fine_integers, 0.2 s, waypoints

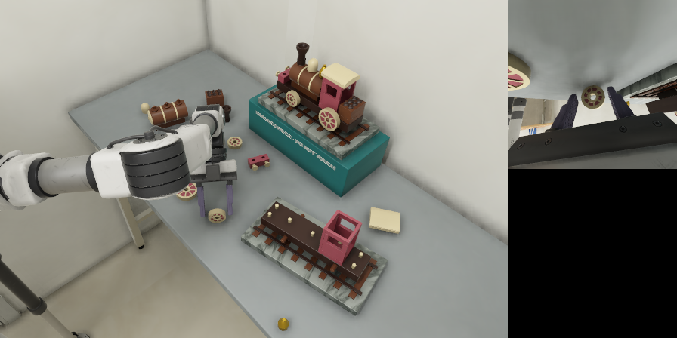R 635 -146 26, -35 -61 -71, 87 -50 0, 54. Base. Camera 372 -666 813, 39 55 -74, 81 -58 0
63463,-14584,2571,22512,12985,-9282,5448,0,0,0

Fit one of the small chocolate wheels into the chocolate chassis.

63326,-14631,2475,23479,13572,-7947,5448,3,-5,-2
